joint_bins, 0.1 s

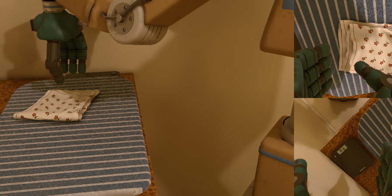R joints 67 -7 49 7 -111 -65, 646 5 266, 0 0 -100, 0 100 0, 156, tips 0 -96 181, 43 93 184, 14 93 184, -14 93 184, -43 93 184. L joints 47 14 61 16 -106 -50, 646 260 154, 0 -1 -100, -54 84 -1, 50, tips 0 39 180, 43 -37 183, 14 -37 183, -14 -37 183, -43 -37 183. Torso joints 739. Camera -94 785 515, 56 -69 -46, -78 -62 -1

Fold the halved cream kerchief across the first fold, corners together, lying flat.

128 128 128 128 128 128 255 128 128 128 128 128 128 128 128 128 128 128 128 128 128 128 128 130 125 128 129 120 77 128 125 128 128 131 128 128 131 128 128 131 128 128 131 128 128
